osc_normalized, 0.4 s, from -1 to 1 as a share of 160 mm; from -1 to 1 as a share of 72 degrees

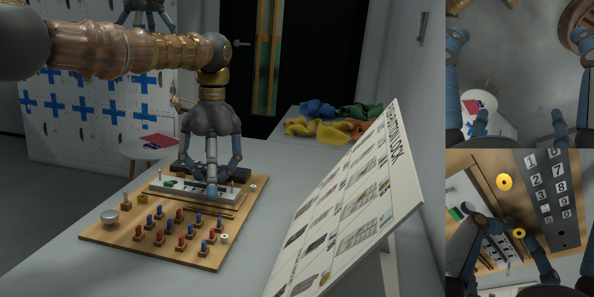R 766 43 36, 0 -5 -100, 99 12 0, 29, tips 0 -24 179, 146 0 157, 0 24 179, -146 0 158. L 489 544 283, 0 0 -100, 0 -100 0, 195, tips 0 110 179, 110 0 179, 0 -110 179, -110 0 179. Camera 839 -767 402, -5 94 -34, 100 7 3

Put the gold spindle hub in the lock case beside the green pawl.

[0.000, 0.000, 0.000, 0.000, 0.000, 0.000, 0.81, 0.000, 0.031, -0.001, 0.000, 0.000, 0.000, 0.000, -0.028, 0.000, 0.000, 0.000, 0.000, 0.000, 0.000, 0.000, 0.000, 0.000, 0.000, -1.00, 0.000, 0.000, 0.000, 0.000, 0.000, 0.000, 0.000, 0.000, 0.000, 0.000, 0.000, 0.000]
